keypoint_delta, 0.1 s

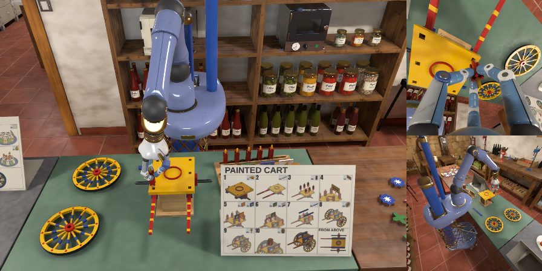R -181 719 756, -13 99 -1, -99 -13 -1, 10, tips 0 -9 144, 14 5 146, -13 6 146. Base. Camera 937, -1 60 80, 100 2 0

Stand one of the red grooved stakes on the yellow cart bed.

R501501501489498499508500499t500502499i489498495m512498495 B500500500
